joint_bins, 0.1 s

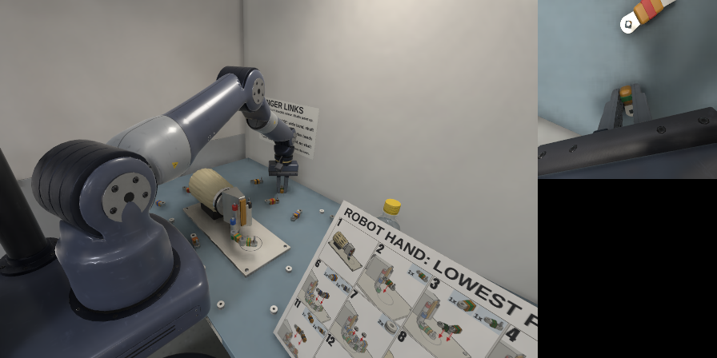R joints -21 80 39 0 61 149, 654 229 13, 1 0 -100, -78 62 0, 15. Torso joints 577. Base. Camera 37 -369 500, 60 66 -46, 75 -66 3

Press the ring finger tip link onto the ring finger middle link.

128 128 128 128 128 128 0 128 128 128 128
